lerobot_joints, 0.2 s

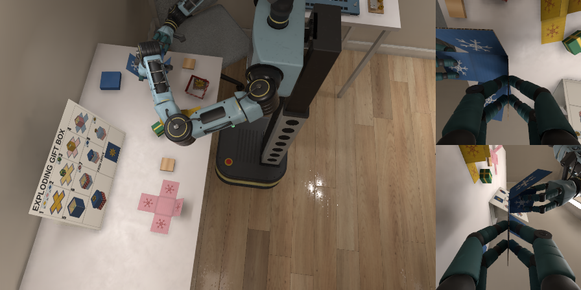R joints 57 49 -94 79 12 46 46, 520 -91 946, 27 96 -7, 0 7 100, 0, tips 18 -6 131, 19 6 130, -19 5 130, -19 -7 130. L joints 72 31 -75 99 66 -82 -22, 520 50 991, 25 -17 -95, -3 98 -19, 0, tips 19 5 130, 19 -6 132, -19 -6 130, -19 5 131. Torso joints 754. Base. Camera 165 760 2118, 3 -37 -93, -99 -13 2
{"right_j1.pos": 56.8, "right_j2.pos": 49.4, "right_j3.pos": -94.0, "right_j4.pos": 78.8, "right_j5.pos": 11.9, "right_j6.pos": 46.1, "right_j7.pos": 46.3, "right_grip.pos": 0, "right_thumb_x.pos": 18.4, "right_thumb_y.pos": -5.6, "right_thumb_z.pos": 130.8, "right_index_x.pos": 18.6, "right_index_y.pos": 5.7, "right_index_z.pos": 130.3, "right_middle_x.pos": -18.6, "right_middle_y.pos": 4.5, "right_middle_z.pos": 130.5, "right_ring_x.pos": -18.6, "right_ring_y.pos": -6.6, "right_ring_z.pos": 130.4, "left_j1.pos": 71.6, "left_j2.pos": 30.6, "left_j3.pos": -75.0, "left_j4.pos": 98.9, "left_j5.pos": 65.9, "left_j6.pos": -82.1, "left_j7.pos": -21.7, "left_grip.pos": 0, "left_thumb_x.pos": 18.7, "left_thumb_y.pos": 5.2, "left_thumb_z.pos": 130.0, "left_index_x.pos": 18.6, "left_index_y.pos": -6.0, "left_index_z.pos": 131.6, "left_middle_x.pos": -18.6, "left_middle_y.pos": -6.1, "left_middle_z.pos": 130.2, "left_ring_x.pos": -18.6, "left_ring_y.pos": 5.0, "left_ring_z.pos": 131.3, "t1.pos": 754.0, "forward.pos": 0.0, "left.pos": 0.0, "turn_left.pos": 0.0}

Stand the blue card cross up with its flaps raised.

{"right_j1.pos": 56.9, "right_j2.pos": 49.4, "right_j3.pos": -94.0, "right_j4.pos": 78.8, "right_j5.pos": 11.9, "right_j6.pos": 46.2, "right_j7.pos": 46.4, "right_grip.pos": 0, "right_thumb_x.pos": 18.3, "right_thumb_y.pos": 6.6, "right_thumb_z.pos": 124.8, "right_index_x.pos": 18.6, "right_index_y.pos": -15.3, "right_index_z.pos": 117.3, "right_middle_x.pos": -18.6, "right_middle_y.pos": -17.2, "right_middle_z.pos": 116.7, "right_ring_x.pos": -18.6, "right_ring_y.pos": 12.5, "right_ring_z.pos": 120.2, "left_j1.pos": 75.3, "left_j2.pos": 23.7, "left_j3.pos": -78.6, "left_j4.pos": 94.3, "left_j5.pos": 63.7, "left_j6.pos": -89.5, "left_j7.pos": -20.7, "left_grip.pos": 0, "left_thumb_x.pos": 18.7, "left_thumb_y.pos": -7.4, "left_thumb_z.pos": 123.3, "left_index_x.pos": 18.6, "left_index_y.pos": 17.5, "left_index_z.pos": 117.8, "left_middle_x.pos": -18.6, "left_middle_y.pos": 13.6, "left_middle_z.pos": 119.2, "left_ring_x.pos": -18.6, "left_ring_y.pos": -18.2, "left_ring_z.pos": 117.8, "t1.pos": 753.9, "forward.pos": 0.0, "left.pos": 0.0, "turn_left.pos": 0.0}
